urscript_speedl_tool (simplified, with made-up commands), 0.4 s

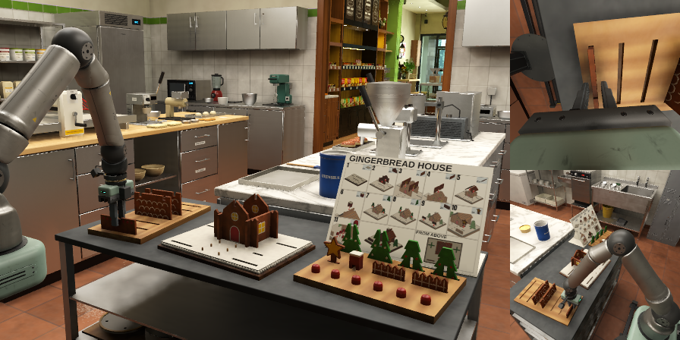R -423 471 1486, 1 100 2, 43 -2 90, 22. Base. Camera 525, 0 20 98, 100 -1 0

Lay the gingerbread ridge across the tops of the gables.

speedl(in_tool([0.000, -0.001, 0.008, 0.00, 0.00, 0.00]), a=5)
rq_move(203)
set_base([0.000, 0.000, 0.000])
